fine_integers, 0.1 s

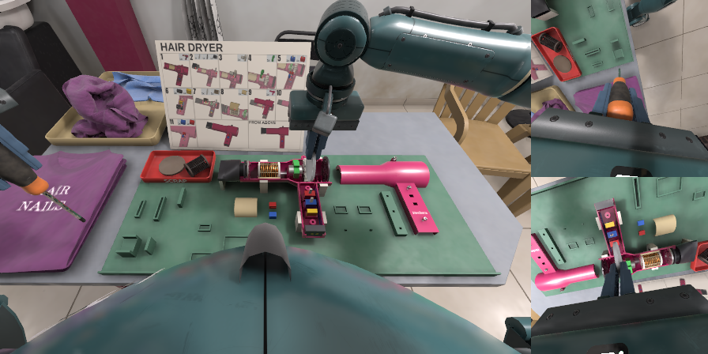R 419 -95 192, 0 0 -100, 0 100 0, 5. L 295 332 284, 1 0 -100, -86 50 -1, 29. Base. Head 0 52. Camera 105 0 508, 62 0 -78, 0 -100 0
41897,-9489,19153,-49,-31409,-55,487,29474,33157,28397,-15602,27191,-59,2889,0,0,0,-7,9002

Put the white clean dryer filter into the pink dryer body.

46147,-12391,18948,-57,-31450,-17,0,29476,33148,28425,-15603,27192,-53,0,1,-1,0,-7,9002
